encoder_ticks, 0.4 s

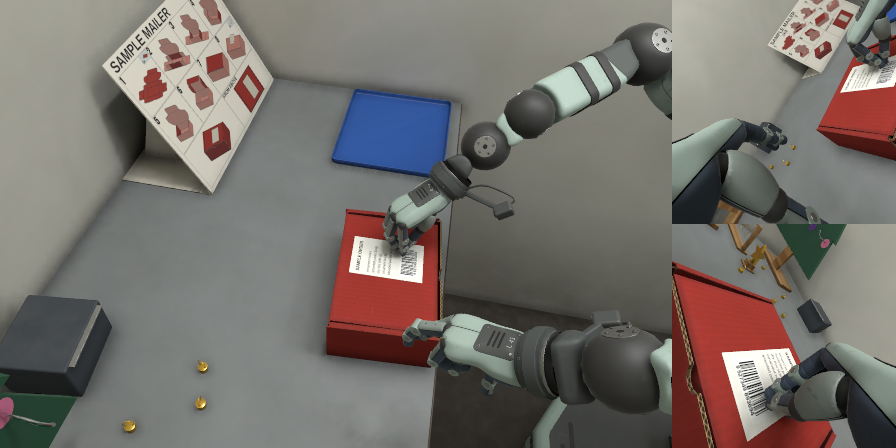R joints 119 19 60 79 34 -8 -54, 635 -29 852, 12 8 -99, 81 57 14, 0, tips 11 36 105, 18 42 105, 4 43 106, -10 42 103. L joints 106 54 111 101 75 9 -63, 562 216 953, 24 -9 -97, -91 33 -26, 81, tips 12 11 103, 20 -85 105, 6 -90 105, -9 -34 55. Torso joints 532. Base. Camera 634 539 1504, 13 -67 -73, -98 -21 2
3403,2261,2729,2941,2435,1959,1434,0,11,36,105,18,42,105,4,43,106,-10,42,103,3249,2665,3314,3200,2904,2150,1332,81,12,11,103,20,-85,105,6,-90,105,-9,-34,55,532,0,0,2048

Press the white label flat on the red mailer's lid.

3378,2204,2722,2848,2427,1925,1425,0,13,40,103,17,39,105,3,40,105,-10,42,103,3248,2665,3313,3198,2903,2149,1331,81,12,10,103,20,-89,104,6,-90,105,-9,-34,55,532,0,0,2048
